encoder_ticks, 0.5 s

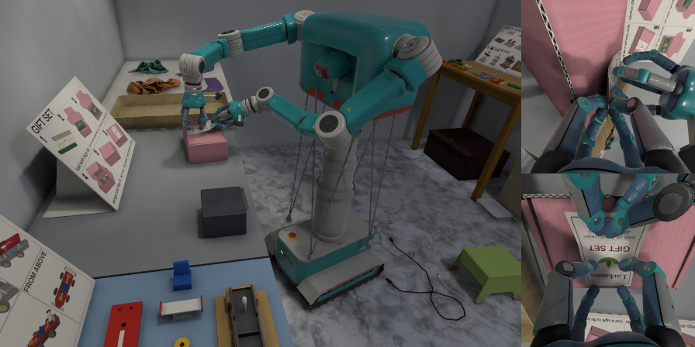R joints 74 33 -65 65 75 -87 12, 578 -179 855, 4 -2 -100, 84 54 2, 43, tips 0 -28 123, 28 0 123, 0 29 123, -28 0 123. L joints 52 1 -65 82 -7 -57 -63, 504 -164 861, 76 -49 -43, 65 55 52, 1, tips 0 7 123, 7 0 122, 0 -8 123, -6 0 123. Torso joints 418. Base. Camera 928 914 1365, -43 -73 -54, -87 49 3
2888,2420,1312,2786,2902,1054,2187,43,0,-28,123,28,0,123,0,29,123,-28,0,123,2641,2057,1308,2986,1963,1403,1329,1,0,7,123,7,0,122,0,-8,123,-6,0,123,418,0,0,2048

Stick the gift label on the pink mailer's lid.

2880,2413,1309,2773,2895,1065,2181,43,0,-29,123,29,0,123,0,29,123,-28,0,123,2641,2056,1308,2985,1963,1404,1329,0,0,-1,119,-1,1,118,2,3,117,7,0,116,418,0,0,2048
